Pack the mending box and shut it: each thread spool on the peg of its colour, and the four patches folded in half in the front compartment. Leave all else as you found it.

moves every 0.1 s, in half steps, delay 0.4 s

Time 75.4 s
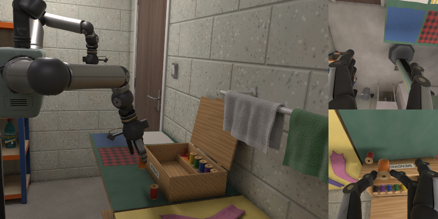C512 R485595502532594512466500594027t500478645i523579644m500523646r477589640e431517430 L391548677499600499533500406126t500576645i523426647m500426647r477426647e317465664

R548506565
R550506563
R548506561
R548506563e536490573
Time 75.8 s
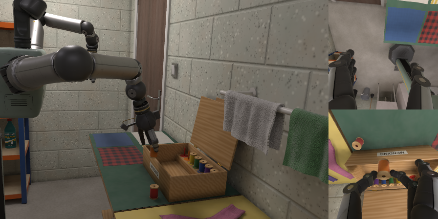C512 R496592515532594512466500594027t500478645i523579644m500523646r477589640e443511444 L391548677499600499533500406126t500576645i523426647m500426647r477426647e317465664

R548504563
R550504563
R550506563
R548506561
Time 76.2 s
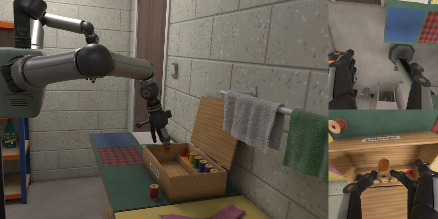C512 R507594529532594512466500594027t500478645i523579644m500523646r477589640e452509459 L391548677499600499533500406126t500576645i523426647m500426647r477426647e317465664

R548506561
R548506561
R543504556
R535504547
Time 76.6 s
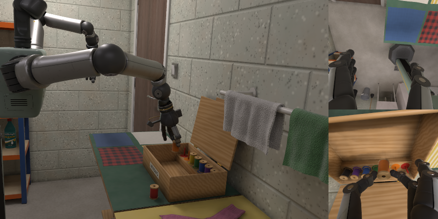C512 R519595543532594511466500594027t500478645i523579644m500523646r477589640e458510476 L391548677499600499533500406126t500576645i523426647m500426647r477426647e317465664

R525502533
R517502521
R509500510
hold
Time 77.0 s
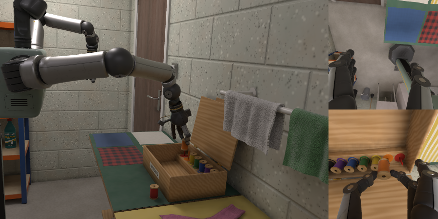C512 R529597556532594512466500594027t500478645i523579644m500523646r477589640e461512493 L391549677499600499533500406126t500576645i523426647m500426647r477426647e316465664

hold
hold
hold
hold
